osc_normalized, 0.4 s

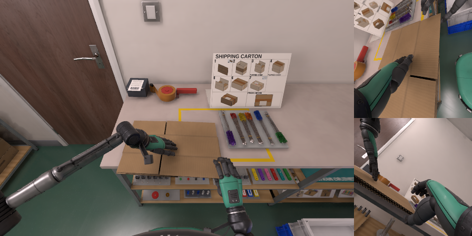R 340 -157 855, 86 10 -50, 50 6 87, 67, tips 15 4 124, 21 84 125, 4 89 125, -12 92 121, -28 93 108. L 395 91 843, -12 17 -98, -57 80 20, 29, tips 55 -104 74, 26 -144 97, 4 -153 102, -17 -145 98, -40 -121 88. Base. Head 0 45. Camera 92 -1 1417, 69 0 -73, 0 -100 0

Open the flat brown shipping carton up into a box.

[0.001, 0.004, -0.012, 0.000, 0.000, 0.000, -0.09, 0.000, 0.037, 0.000, 0.000, -0.043, 0.000, -0.001, -0.038, 0.000, 0.000, -0.039, 0.000, 0.002, -0.038, 0.007, 0.000, 0.000, 0.000, 0.000, 0.000, 0.000, 0.70, 0.000, 0.000, 0.000, 0.000, 0.000, 0.000, 0.000, 0.000, 0.000, 0.000, 0.000, 0.000, 0.000, 0.000, 0.000, 0.000, 0.000, 0.000, 0.000, 0.000]
